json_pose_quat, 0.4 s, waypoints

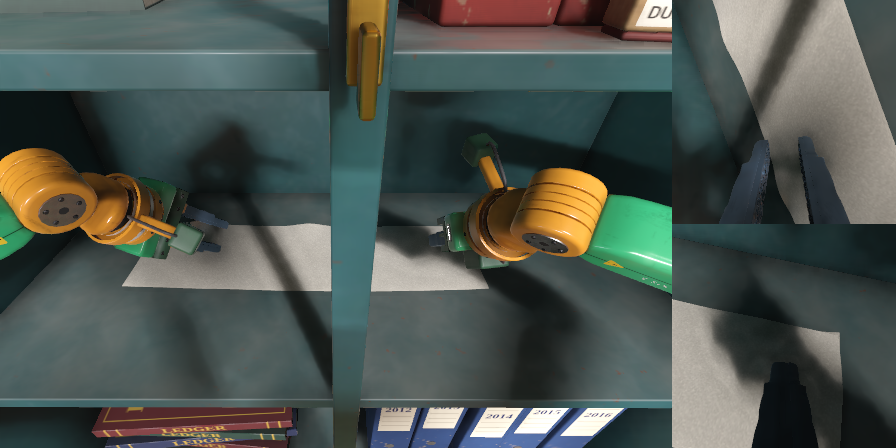R 509 -145 35, 69 10 -71, 15 -99 1, 0. L 516 175 38, 64 -25 -73, -67 28 -68, 24. Head 0 38. Camera 140 1 350, 79 0 -61, 0 -100 0
{"right": {"position": [0.509, -0.145, 0.035], "rotation": [0.025, -0.923, -0.070, -0.379], "gripper": 0.000}, "left": {"position": [0.516, 0.175, 0.038], "rotation": [0.209, -0.519, 0.772, -0.303], "gripper": 0.024}, "head": [0.002, 0.658]}

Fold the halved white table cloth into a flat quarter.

{"right": {"position": [0.509, -0.146, 0.031]}, "left": {"position": [0.516, 0.175, 0.035]}}
